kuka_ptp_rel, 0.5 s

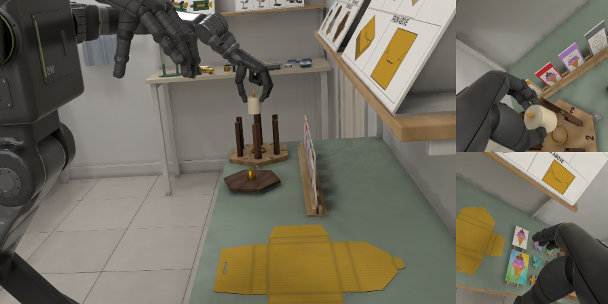R joints 81 77 -46 132 -103 102 -118, 359 -330 1162, 0 0 -100, 97 -26 0, 96, tips 15 -12 123, 21 106 124, 4 106 125, -13 107 122, -28 104 102. L joints 82 75 -90 113 59 -55 45, 469 345 966, -1 0 -100, -100 4 1, 31, tips 15 -22 124, 24 -68 125, 6 -68 126, -10 -43 56, -22 -42 51. Torso joints 335. Camera 522 -1020 1259, -10 95 -31, 99 7 -9

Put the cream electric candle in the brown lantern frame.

L: PTP_REL {A1 -8.21, A2 -0.30, A3 -2.40, A4 -5.39, A5 -5.89, A6 11.05, A7 0.56}
L: GRIP(16.2)
